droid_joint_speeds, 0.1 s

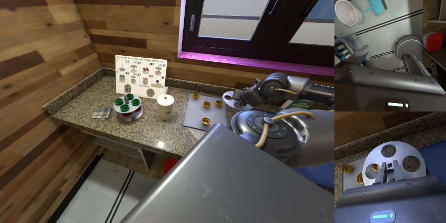R joints 84 127 -97 130 -53 -49 -35, 193 -738 159, 31 -70 -64, -91 -41 0, 19. L joints -9 125 8 133 -63 23 144, 337 458 242, 0 0 -100, 0 -100 0, 110. Torso joints 730. Base. Head -43 47. Camera 108 -55 602, 50 -47 -73, -68 -73 0

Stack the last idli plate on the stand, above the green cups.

[0.20, -0.29, 0.13, 0.17, -0.14, 0.14, -0.27, 1.00, -0.02, -0.03, -0.01, 0.03, 0.01, -0.06, 0.02, 0.00, 0.021, 0.000, 0.000, 0.00, 0.00, 0.00]
